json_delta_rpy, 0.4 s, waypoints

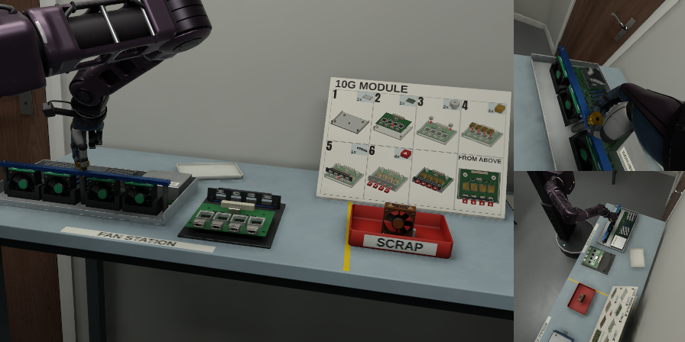R 500 -101 98, -1 0 -100, 85 53 -1, 19, tips 11 22 104, 20 53 105, 5 55 104, -8 34 48, -18 34 44. Base. Camera -508 -593 447, 94 12 -31, 14 -99 5

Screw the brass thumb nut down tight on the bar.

{"arm": {"position": {"x": 0.2, "y": -0.1, "z": 0.1}, "rotation": {"roll": -0.1, "pitch": 0.1, "yaw": -52.1}, "grip": 0.06, "thumb": {"thumb_x": 7.0, "thumb_y": 26.0, "thumb_z": -10.0}, "index": {"index_x": -2.6, "index_y": -13.3, "index_z": -4.8}, "middle": {"middle_x": -0.4, "middle_y": -12.1, "middle_z": -5.2}, "ring": {"ring_x": -0.1, "ring_y": 0.1, "ring_z": -0.3}, "little": {"little_x": 0.0, "little_y": 1.0, "little_z": -1.0}}, "base": {"forward": -0.4, "left": 0.8, "turn_left": 0.0}}
